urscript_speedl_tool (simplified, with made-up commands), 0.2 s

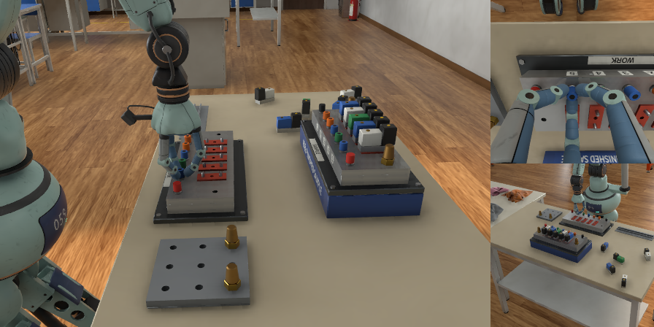R -140 408 804, 0 100 0, 48 0 88, 11, tips 0 -14 146, 12 7 146, -12 6 146. Base. Camera 1294, -1 44 90, 100 2 0

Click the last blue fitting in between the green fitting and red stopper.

speedl(in_tool([-0.019, -0.012, -0.047, 0.00, 0.00, 0.00]), a=5)
rq_move(223)
set_thumb([0.000, -0.030, 0.005])
set_index([0.028, 0.019, 0.007])
set_middle([-0.028, 0.016, 0.007])
set_base([0.000, 0.000, 0.00])
